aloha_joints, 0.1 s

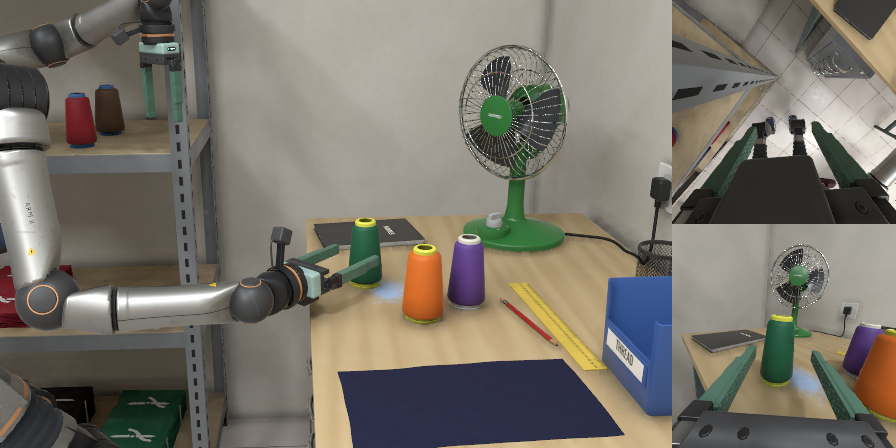R joints -10 21 37 84 -62 36 -96, 469 -527 67, 100 -1 4, -1 -100 1, 80. L joints 97 -5 -69 68 89 -111 74, 431 -64 268, 0 0 -100, 0 -100 0, 80. Torso joints 306. Camera -412 -1284 495, 71 64 -30, 67 -74 0
[1.690, -0.094, -1.210, 1.179, 1.549, -1.939, 1.291, 1.00, -0.178, 0.364, 0.649, 1.470, -1.081, 0.633, -1.673, 1.00, 0.306]

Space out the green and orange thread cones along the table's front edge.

[1.690, -0.094, -1.210, 1.180, 1.549, -1.939, 1.291, 1.00, -0.250, 0.347, 0.700, 1.524, -1.067, 0.627, -1.655, 1.00, 0.306]
